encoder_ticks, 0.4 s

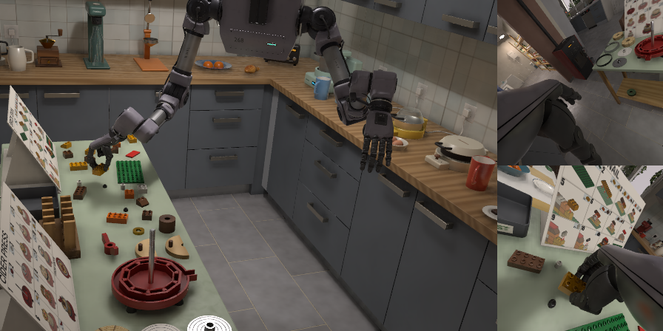R joints 2 13 83 -25 -89 97, 393 -469 908, 0 0 -100, -11 -99 0, 25, tips 15 27 124, 22 67 125, 5 68 124, -12 43 56, -28 40 51. L joints 31 27 97 27 -90 3, 593 425 1179, 0 0 -100, -100 0 0, 96, tips 15 12 123, 26 -105 124, 5 -106 125, -16 -106 122, -40 -102 103. Torso joints 794. Base. Camera 2023 287 1730, -91 -12 -40, -18 98 10
2071,2190,2990,1769,1038,3149,25,15,27,124,22,67,125,5,68,124,-12,43,56,-28,40,51,2396,2358,3151,2356,1027,2084,96,15,12,123,26,-105,124,5,-106,125,-16,-106,122,-40,-102,103,794,0,0,2048

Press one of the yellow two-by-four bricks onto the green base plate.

1860,2194,3192,1761,1120,3063,10,21,66,106,20,44,117,5,49,116,-12,43,56,-27,40,51,2396,2358,3151,2356,1027,2084,96,15,12,123,26,-105,124,5,-106,125,-16,-106,122,-40,-102,103,794,0,0,2048
